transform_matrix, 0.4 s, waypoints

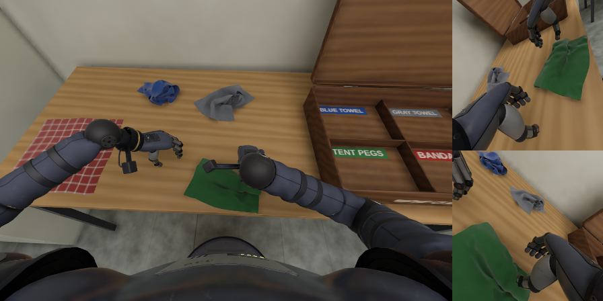R 386 -53 81, -2 0 -100, 100 -5 -2, 50, tips 15 15 124, 21 79 125, 4 79 125, -12 80 122, -28 82 109. L 425 193 76, -1 0 -100, -54 84 0, 51, tips 15 -14 124, 21 -80 125, 4 -80 125, -12 -80 122, -28 -82 109. Base. Head 0 58. Camera 119 0 621, 53 0 -85, 0 -100 0
right matrix: 0.053 0.998 -0.021 0.386 0.999 -0.053 0.004 -0.053 0.003 -0.022 -1.000 0.081; gripper: 0.050; thumb: 0.015 0.015 0.124; index: 0.021 0.079 0.125; middle: 0.004 0.079 0.125; ring: -0.012 0.080 0.122; little: -0.028 0.082 0.109
left matrix: -0.841 -0.541 -0.006 0.425 -0.541 0.841 -0.002 0.193 0.006 0.001 -1.000 0.076; gripper: 0.051; thumb: 0.015 -0.014 0.124; index: 0.021 -0.080 0.125; middle: 0.004 -0.080 0.125; ring: -0.012 -0.080 0.122; little: -0.028 -0.082 0.109
base: 0.000 0.000 0.000
head: 0.000 1.011

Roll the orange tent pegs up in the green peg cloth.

right matrix: -0.130 0.992 -0.002 0.366 0.992 0.130 0.001 -0.122 0.001 -0.002 -1.000 0.087; gripper: 0.049; index: 0.021 0.080 0.125; little: -0.027 0.082 0.109
left matrix: -0.536 -0.844 -0.001 0.427 -0.844 0.536 0.003 0.136 -0.002 0.002 -1.000 0.087; gripper: 0.050; index: 0.021 -0.079 0.125
base: 0.000 0.000 -0.001
head: -0.001 1.011
